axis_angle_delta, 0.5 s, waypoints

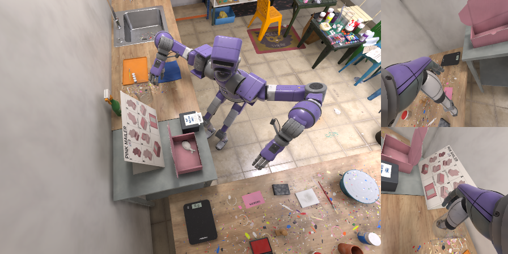R 374 -287 208, 10 -10 -99, 96 25 7, 40, tips 15 19 125, 21 74 125, 4 75 126, -13 76 121. L 340 455 168, 0 0 -100, -100 0 0, 96, tips 15 12 123, 21 -106 124, 4 -106 125, -13 -107 122. Base. Camera 776 397 1065, -31 -33 -89, -69 73 -3

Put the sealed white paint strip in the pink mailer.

right position: -3.2 -19.7 -1.1; rotation: -0.36 -0.34 -0.87 7.5; gripper: 4.0; thumb: 0.0 0.0 0.0; index: 0.0 0.0 0.0; middle: 0.0 0.0 0.0; ring: 0.0 0.0 0.0
left position: 0.0 0.0 0.0; rotation: 0.91 0.39 0.17 0.1
